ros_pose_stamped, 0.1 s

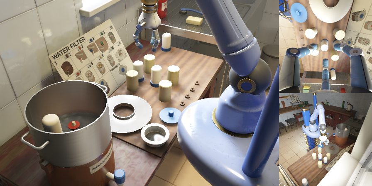R 525 -98 258, -1 1 -100, 97 -23 -1, 52, tips 0 -34 146, 30 17 146, -29 17 146. Base. Camera -144 671 805, 54 -57 -62, -73 -68 -1
pose: {position: {x: 0.5254, y: -0.0976, z: 0.2579}, orientation: {x: -0.786, y: -0.619, z: 0.001, w: 0.005}}
gripper: {position: 0.0524}
thumb: {thumb_x: 0.0000, thumb_y: -0.0345, thumb_z: 0.1464}
index: {index_x: 0.0296, index_y: 0.0172, index_z: 0.1464}
middle: {middle_x: -0.0294, middle_y: 0.0170, middle_z: 0.1464}
base: {forward: 0.0000, left: 0.0000, turn_left: 0.000}

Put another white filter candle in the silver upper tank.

pose: {position: {x: 0.5305, y: -0.1367, z: 0.2387}, orientation: {x: -0.764, y: -0.646, z: 0.001, w: 0.000}}
gripper: {position: 0.0522}
thumb: {thumb_x: 0.0000, thumb_y: -0.0338, thumb_z: 0.1463}
index: {index_x: 0.0295, index_y: 0.0173, index_z: 0.1464}
middle: {middle_x: -0.0288, middle_y: 0.0176, middle_z: 0.1463}
base: {forward: 0.0000, left: 0.0001, turn_left: 0.000}
